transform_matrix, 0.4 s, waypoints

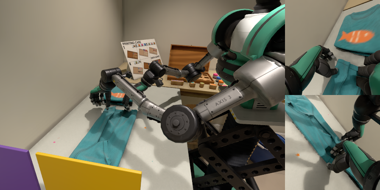R 462 1 40, 1 0 -100, 91 41 0, 36, tips 15 21 124, 21 72 126, 4 73 125, -13 73 122, -27 75 109. L 612 16 41, 0 0 -100, -83 56 0, 35, tips 14 -22 124, 21 -72 125, 4 -73 125, -12 -73 121, -27 -75 109. Base. Camera 307 592 438, 17 -87 -47, -98 -22 5
right matrix: -0.406 0.914 0.005 0.462 0.914 0.406 -0.002 0.001 -0.004 0.004 -1.000 0.040; gripper: 0.036; thumb: 0.015 0.021 0.124; index: 0.021 0.072 0.126; middle: 0.004 0.073 0.125; ring: -0.013 0.073 0.122; little: -0.027 0.075 0.109
left matrix: -0.561 -0.828 0.005 0.612 -0.828 0.561 0.000 0.016 -0.002 -0.004 -1.000 0.041; gripper: 0.035; thumb: 0.014 -0.022 0.124; index: 0.021 -0.072 0.125; middle: 0.004 -0.073 0.125; ring: -0.012 -0.073 0.121; little: -0.027 -0.075 0.109
base: 0.000 0.000 0.000

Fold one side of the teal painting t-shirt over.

right matrix: -0.383 0.921 0.067 0.463 0.924 0.382 0.029 0.005 0.001 0.074 -0.997 0.022; index: 0.021 0.072 0.125
left matrix: -0.537 -0.843 0.004 0.608 -0.843 0.537 -0.001 0.015 -0.002 -0.004 -1.000 0.021; thumb: 0.015 -0.022 0.124; ring: -0.013 -0.073 0.122; little: -0.027 -0.074 0.109
